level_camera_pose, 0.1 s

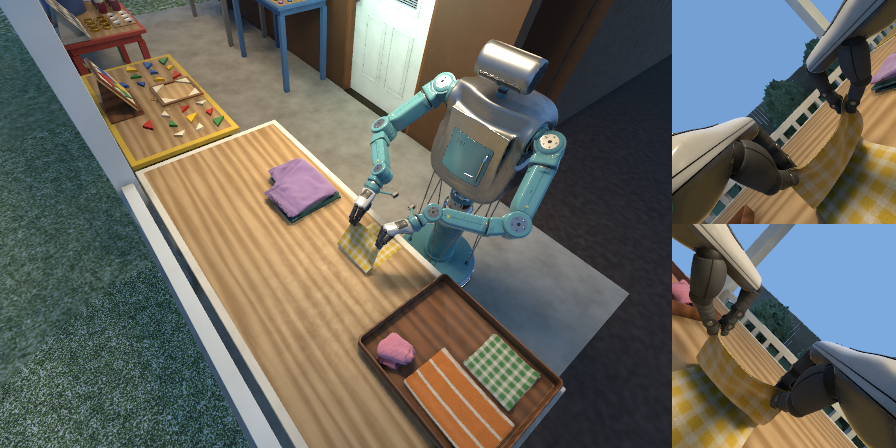R 115 1044 872, -30 87 -39, -53 -49 -69, 0, tips 14 38 125, 19 51 126, 4 48 126. L 199 1042 768, -46 87 -18, 81 50 32, 0, tips 15 -36 125, 20 -48 125, 4 -46 125. Base. Camera 1970, 3 77 64, 100 -4 0
R529761468470587461447451431000t500500500i500500500m500500500 L550761442454587482581550532000t500500500i500500500m500500500 B500500500

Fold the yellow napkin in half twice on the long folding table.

R533764472468586459448448432000t503519493i501486494m501493496 L554763446451585480579553531000t502482494i500511495m501505497
